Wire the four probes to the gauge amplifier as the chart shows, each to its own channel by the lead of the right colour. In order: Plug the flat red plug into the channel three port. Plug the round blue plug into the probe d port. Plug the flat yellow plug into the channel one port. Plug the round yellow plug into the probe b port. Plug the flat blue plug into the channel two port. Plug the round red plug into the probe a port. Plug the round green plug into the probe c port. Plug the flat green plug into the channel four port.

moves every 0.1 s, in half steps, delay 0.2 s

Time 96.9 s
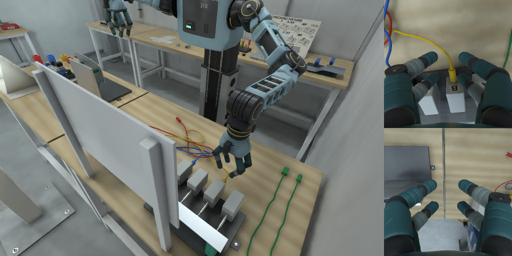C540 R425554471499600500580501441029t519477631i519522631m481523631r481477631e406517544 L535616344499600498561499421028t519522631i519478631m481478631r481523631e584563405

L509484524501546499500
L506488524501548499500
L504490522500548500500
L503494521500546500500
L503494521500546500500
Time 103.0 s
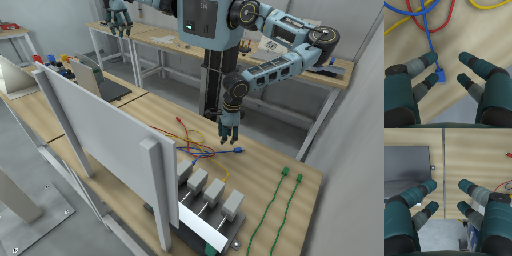C540 R425554471499600500580501441029t519477631i519522631m481523631r481477631e406517543 L539627385501600501491499600028t519522631i519478631m481478631r481522631e606546412

L533534478499472501500
L523532486497480500500
L511530494
L503526500
L500520503500500500500
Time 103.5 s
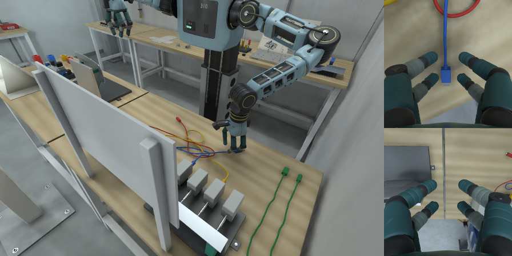C540 R426554471499600500580501441029t519477631i519522631m481523631r481477631e406517543 L544634381500600501474499597028t519522631i519478631m481478631r481522631e607547412

L500512503
L500508503
hold
hold
hold
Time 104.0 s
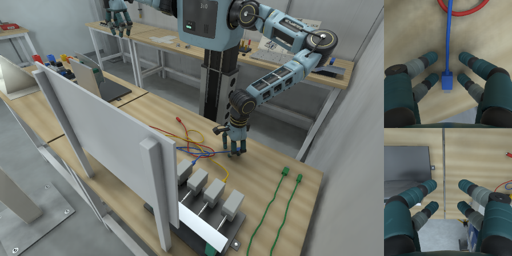C540 R425554471499600500580501441029t519477631i519522631m481523631r481477631e406517543 L544637381500600501474499597028t519522631i519478631m481478631r481522631e606549412

Lt500495500i500505500m500505500r500495500
hold
hold
Lt500495500i500505500m500505500r500495500
Li500505500m500505500r500496500
Lt500495500m500505500r500496500
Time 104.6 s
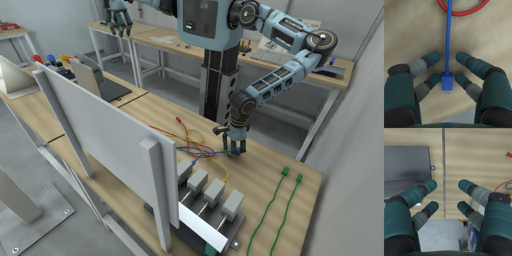C540 R425554471499600500580501441029t519477631i519522631m481523631r481477631e406517543 L544637381500600501474499597018t519517631i519483631m481482631r481517631e606549412

Lt500495500i500505500m500501500r500500501
Lt500495500i500505500m500499500r500501500
Lt500494497i500510495m500513495r500488495
Lt500488493i500521489m500525488r500476488
Lt500482490i500528483m500534482r500467482
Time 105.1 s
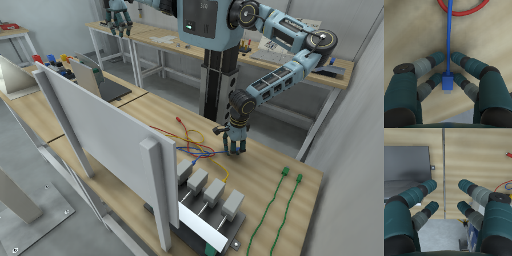C540 R425554471499600500580501441029t519477631i519522631m481523631r481477631e406517543 L544637381500600501474499597004t519510631i519489631m481484631r481516631e606549412

Lt500481490i500528483m500533481r500467481
L500496503m500533481r500467481
L501492501
L501484501
L500476503
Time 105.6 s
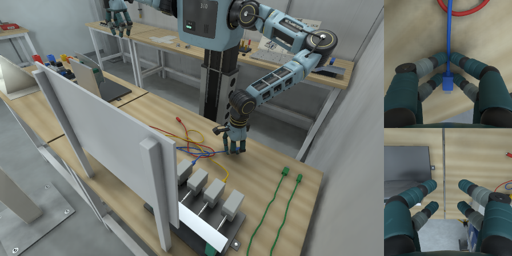C540 R425554471499600500580501441029t519477631i519522631m481523631r481477631e406517543 L544637381500600501474499597001t519509629i519492629m481486631r481514630e606549412

L496470504500496500500
L489464506500488500500
L483460507500478500500
L478458507500466500500
L475456507500458500500
